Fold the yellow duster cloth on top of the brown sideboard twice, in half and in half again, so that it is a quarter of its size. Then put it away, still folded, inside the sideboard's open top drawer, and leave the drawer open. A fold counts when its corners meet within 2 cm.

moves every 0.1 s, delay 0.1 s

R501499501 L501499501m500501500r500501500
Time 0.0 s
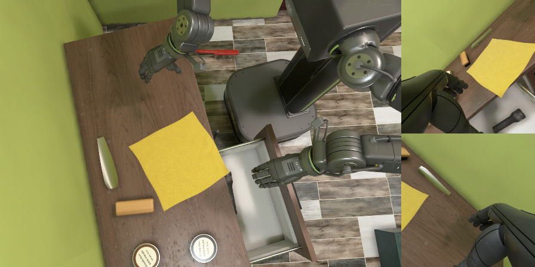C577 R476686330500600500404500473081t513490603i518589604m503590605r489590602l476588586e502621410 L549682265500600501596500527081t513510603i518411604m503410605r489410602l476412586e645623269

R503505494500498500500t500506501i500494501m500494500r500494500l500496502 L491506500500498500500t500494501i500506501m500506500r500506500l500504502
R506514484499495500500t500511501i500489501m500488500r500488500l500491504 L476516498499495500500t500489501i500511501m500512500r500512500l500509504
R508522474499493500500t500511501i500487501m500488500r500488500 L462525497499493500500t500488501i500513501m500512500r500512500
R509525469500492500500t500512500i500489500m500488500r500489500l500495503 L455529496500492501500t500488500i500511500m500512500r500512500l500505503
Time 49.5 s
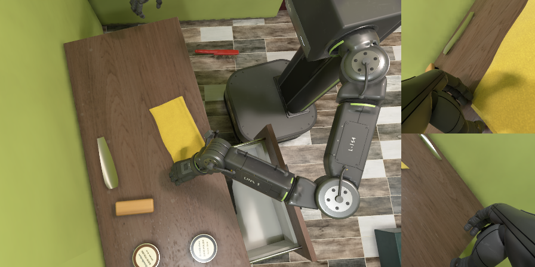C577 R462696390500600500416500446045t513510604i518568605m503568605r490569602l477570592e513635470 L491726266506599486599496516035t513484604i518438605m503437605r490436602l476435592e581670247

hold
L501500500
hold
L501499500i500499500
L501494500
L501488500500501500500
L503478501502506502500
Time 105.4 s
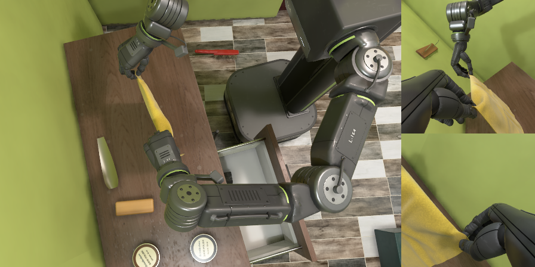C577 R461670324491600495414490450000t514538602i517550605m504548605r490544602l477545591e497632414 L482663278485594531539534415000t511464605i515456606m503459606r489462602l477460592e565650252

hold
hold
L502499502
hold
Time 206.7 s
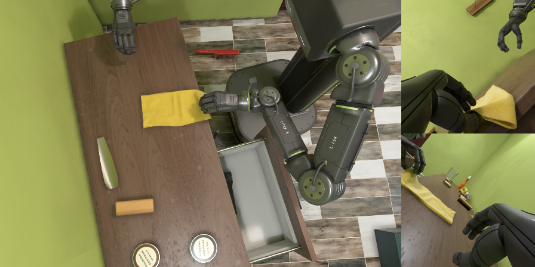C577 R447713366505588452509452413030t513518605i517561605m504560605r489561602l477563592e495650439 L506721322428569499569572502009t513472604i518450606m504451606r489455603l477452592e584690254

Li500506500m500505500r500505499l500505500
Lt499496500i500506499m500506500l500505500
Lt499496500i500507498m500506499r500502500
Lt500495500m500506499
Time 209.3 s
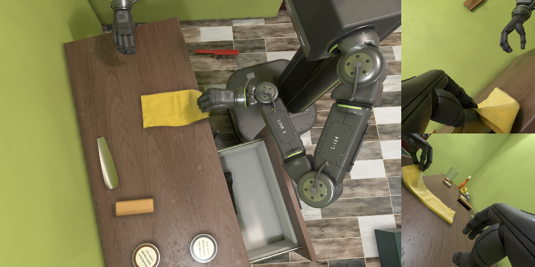C577 R447713366505588452509452413030t513518605i517561605m504560605r489561602l477563592e495650439 L502711321436577498577564501000t512468605i517458605m503460606r489462602l477460592e579683252

L484463498500500489500e478472496
L484463497500500488500
L485465497500500488500
L490475498
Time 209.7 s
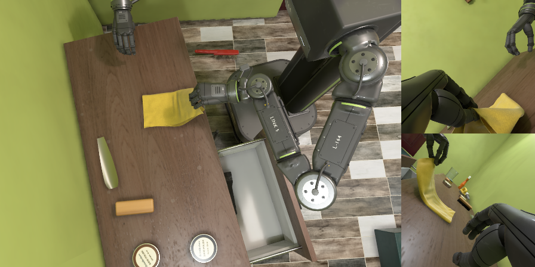C577 R447713366505588452509452413030t513518605i517561605m504560605r489561602l477563592e495650439 L497700320446584498584554501000t512469605i517458605m503460606r489462602l477460592e573676252

hold
hold
L501499500
hold
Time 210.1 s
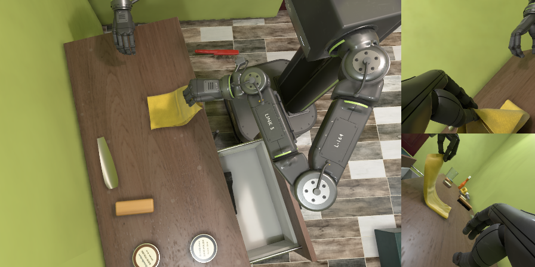C577 R447713366505588452509452413030t513518605i517561605m504560605r489561602l477563592e495650439 L494694319452588498588548501000t512469605i517458605m503460606r489462602l477460592e570671252

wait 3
L506496501501499494500
L511493503501498488500
L515492504501498484500e488478501
L517493505501498483500e488465499
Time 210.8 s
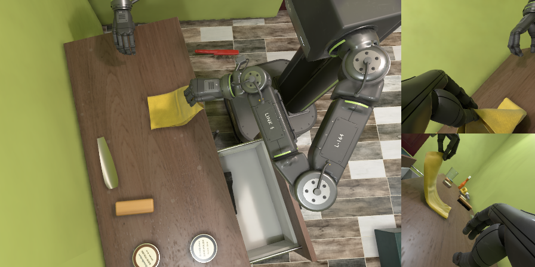C577 R447713366505588452509452413030t513518605i517561605m504560605r489561602l477563592e495650439 L497693319460592499591540503000t512469605i517458605m503460606r489462602l477460592e567668252

L518494504501498483500e489458501
L518495504501498482500e490458501
Re500501498 L519496503501498482500e493462503
L519497503501499482500e496466503
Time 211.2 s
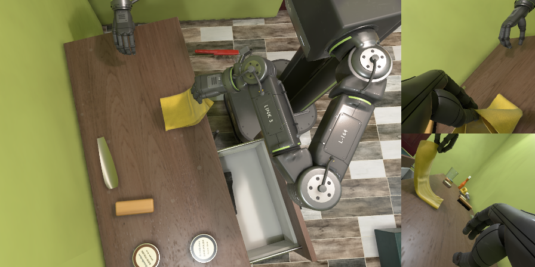C577 R447713366505588452509452413030t513518605i517561605m504560605r489561602l477563592e495649439 L502692321477597499597523506000t512469605i517458605m503460606r489462602l477460592e565657252

L519497503501499482500e497472503
L518498504501499483500e496476504
L513498503500500488500e497484503
L507499502500500494500
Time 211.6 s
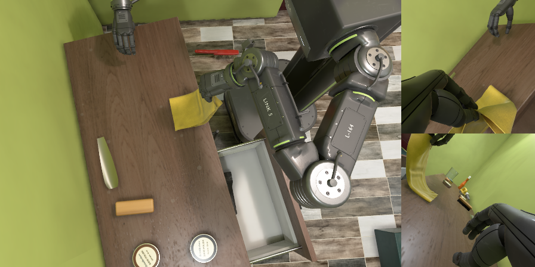C577 R447713366505588452509452413030t513518605i517561605m504560605r489561602l477563592e495649439 L510691322500600501600500508000t512469605i517458605m503460606r489462602l477460592e563645253

hold
hold
hold
hold
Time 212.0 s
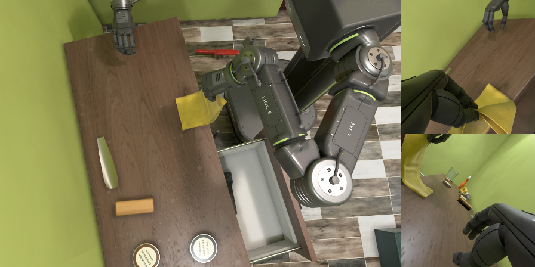C577 R447713366505588452509452413030t513518605i517561605m504560605r489561602l477563592e495649439 L511691322504600500600496507000t512469605i517458605m503460606r489462602l477460592e563644253

hold
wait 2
L500511499500499498500e498500501
L499523498500498496500e496499502
L496530496501497492500e493497505
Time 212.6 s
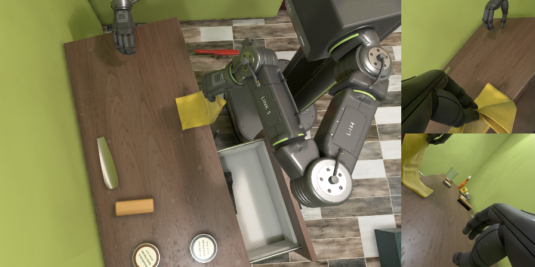C577 R447713366505588452509452413030t513518605i517561605m504560605r489561602l477563592e495649439 L511693322505600501600495508000t512469605i517458605m503460606r489462602l477460592e563644253

L491530495501497488500e489495507
L481525493502497485500e485490510
L472520491502497483500e480491514
L468518490502497482500e476496517
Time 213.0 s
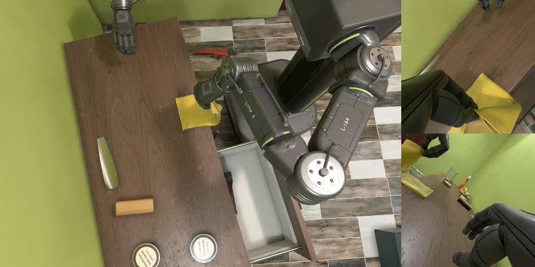C577 R447713366505588452509452413030t513518605i517561605m504560605r489561602l477563592e495649439 L507704320520598503597480511000t512469605i517458605m503460606r489462602l477460592e559643256

L469520491502498481500e473501519
L472522491502498481500e472502521
L475523492503498482500e472506522
L479523494503498484500e474512521
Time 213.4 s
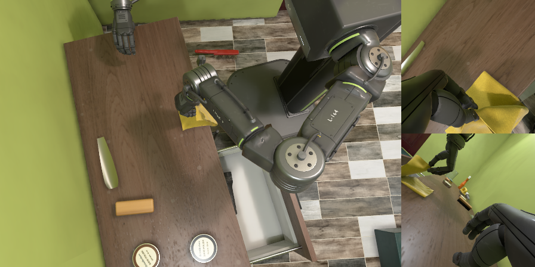C577 R447713366505588452509452413030t513518605i517561605m504560605r489561602l477563592e495649439 L496711317543590506589456513000t512469605i517458605m503460606r489462602l477460592e551642262

L483522495502499486500e476512521
L489515497501499491500e484508515
Le491503509
L500501500
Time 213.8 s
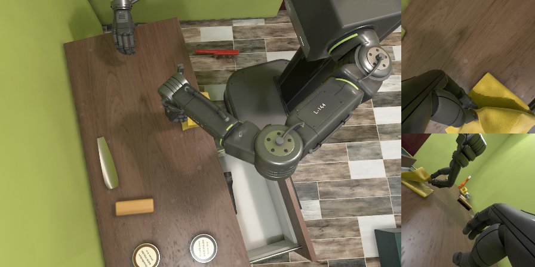C577 R446713366505588452509452413030t513518605i517561605m504560605r489561602l477563592e495649439 L491718315557581509580442513000t512469605i517458605m503460606r489462602l477460592e543645269

hold
hold
hold
L500500500496495498500e493494509
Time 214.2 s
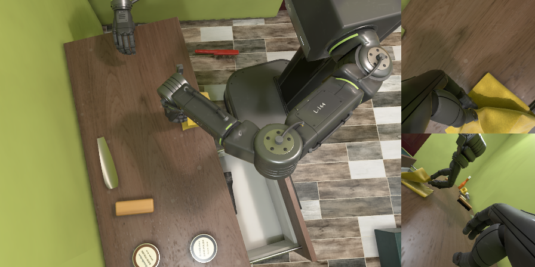C577 R447713366505588452509452413030t513518605i517561605m504560605r489561602l477563592e495649440 L491718315557582509581442513000t512469605i517458605m503460606r489462602l477460592e542645269

L500500500492490495500e488488517
L500500500489486494500
L499500500488485494500e484486525
L499500500487485493500e483486529
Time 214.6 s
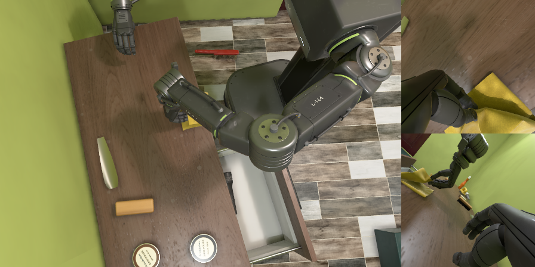C577 R447713366505588452509452413030t513518605i517561605m504560605r489561602l477563592e495649439 L491718315560579509575440528000t512469605i517458605m503460606r489462602l477460592e539642274

L499499500487485493500e483486531
L500500500487485493500e484488532
L500500500488485494500e485491531
L500500500488485494500
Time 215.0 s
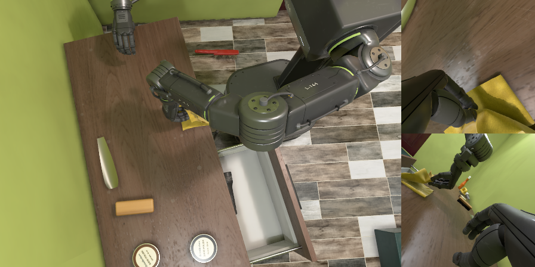C577 R447713366505588452509452413030t513518605i517561605m504560605r489561602l477563592e495649440 L490718315566574509560440553000t512469605i517458605m503460606r489462602l477460592e533635286

L500500499488485494500e486499530
L500501499488485493500m501506497e486497536
L500500499488486494500e486494542
L500499500491490496500
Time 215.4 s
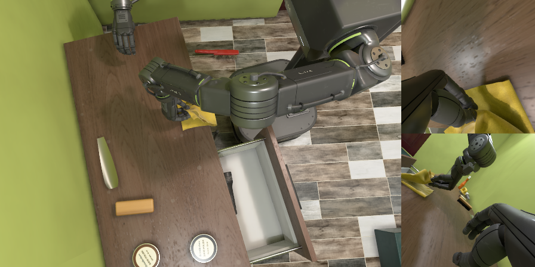C577 R447713366505588452509452413030t513518605i517561605m504560605r489561602l477563592e495649440 L490719315570571511545444570000t512469605i517458605m504460606r489462602l477460592e529634294

hold
hold
hold
hold
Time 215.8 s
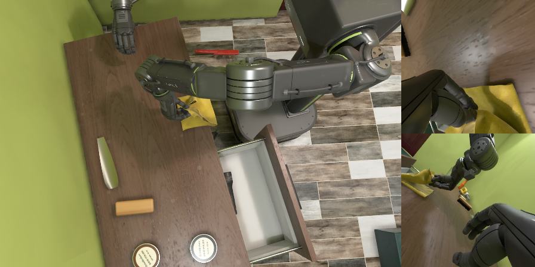C577 R447713366505588452509452413030t513518605i517561605m504560605r489561602l477563592e495649440 L490718315571570511539448576000t512469605i517458605m504460606r489462602l477460592e527633302

hold
L501500500505505502500
L500500500509510503500
L500500499513514505500e507502476
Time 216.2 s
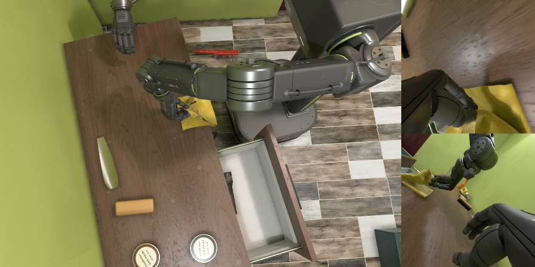C577 R446713366505588452509452413030t513518605i517561605m504560605r489561602l477563592e495649440 L490719315570570511544445571000t512469605i517458605m504460606r489462602l477460592e528632300

L500501499513515505500
L500501499514515505500e509507472
L500501499513515505500e509510472
L500501499513514505500
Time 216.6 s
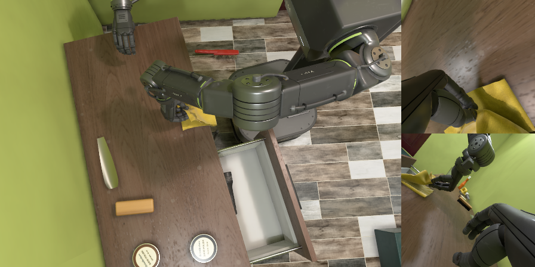C577 R447713366505588452509452413030t513518605i517561605m504560605r489561602l477563592e495649440 L489719315568572510557438554000t512469605i517458605m504460606r489462602l477460592e530633293

L501501499513514505500
L501501499514514505500
L501500499514515505500
L500501499513515505500
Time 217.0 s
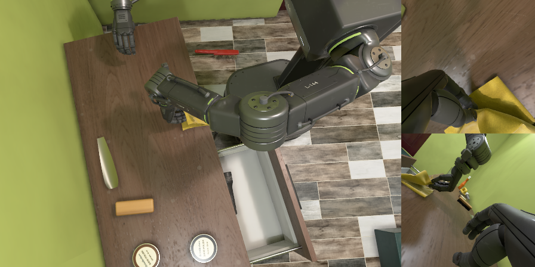C577 R447713366505588452509452413030t513518605i517561605m504560605r489561602l477563592e495649440 L489720315565575510570435529000t512469605i517458605m504460606r489462602l477460592e535636282

L500501499513515505500
L498504499512515506500
L498507498511514508500
L498506499507509506500
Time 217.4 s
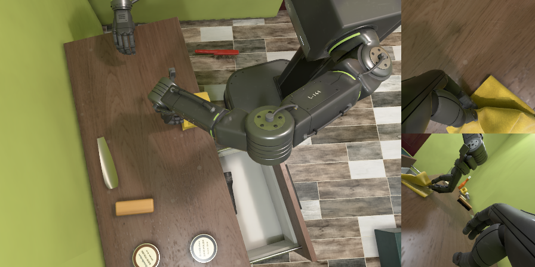C577 R447713366505588452509452413030t513518605i517561605m504560605r489561602l477563592e495649440 L488721314562578509578438505000t512469605i517458605m504460606r489462602l477460592e538640276

L499503499504504503500
hold
L501500500
hold
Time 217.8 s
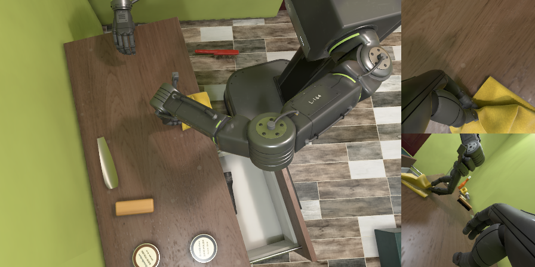C577 R447713366505588452509452413030t513518605i517561605m504560605r489561602l477563592e495649440 L487722314560579510580440500000t512469605i517458605m504460606r489462602l477460592e539641274

hold
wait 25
L502500500500500502500
L503501499499500503500t502483494i500508497m500505497r500499500
L504502498498499505500t501492497i501501499m499498498r500493501l499495500e505501494
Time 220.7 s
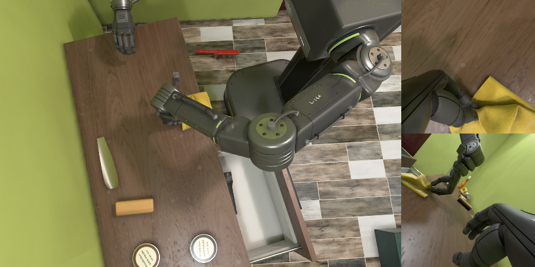C577 R447713366505588452509452413030t513518605i517561605m504560605r489561602l477563592e495649439 L487723314559580510580441501000t512469605i517458605m504460606r489462602l477460592e539641274

L506501498498499507500t501495499i501498500m499497499r500494500l501496500e506502492
L506500499498498509500t500503499i500493500m500490500r500493500l500491500e509499490
L506499499498498510500t500498499i500493501m500496500r500497500l500496500e509499490
L506499499497498510500t500504499i500490499m500493500r500493500l500494500e509498491
